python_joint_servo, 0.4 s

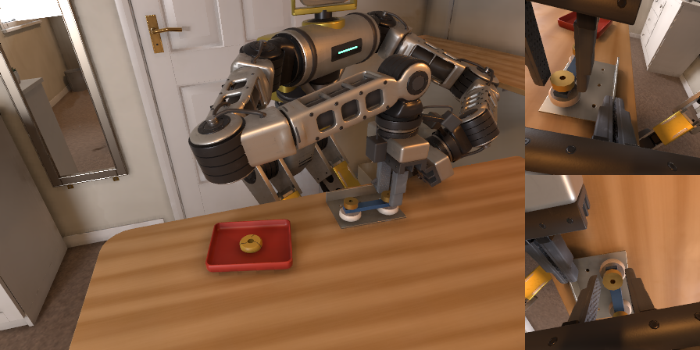R joints 74 56 -68 123 -92 102 6, 362 -211 825, 0 0 -100, 86 -50 0, 35. L joints 64 11 -80 87 120 -57 113, 317 -165 802, -49 -74 -45, -83 55 0, 3. Torso joints 261. Base. Camera 612 -709 1189, -67 55 -51, 67 73 -9
right.servo_j([1.296, 0.978, -1.180, 2.152, -1.607, 1.788, 0.098])
right.gripper.move(0.035)
left.servo_j([1.121, 0.193, -1.395, 1.518, 2.091, -0.998, 1.974])
left.gripper.move(0.003)
torso.move(0.261)
base.move(0.000, 0.000, 0.000)

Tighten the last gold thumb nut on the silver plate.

right.gripper.move(0.000)
left.servo_j([1.122, 0.193, -1.395, 1.518, 2.091, -0.999, 1.973])
left.gripper.move(0.000)
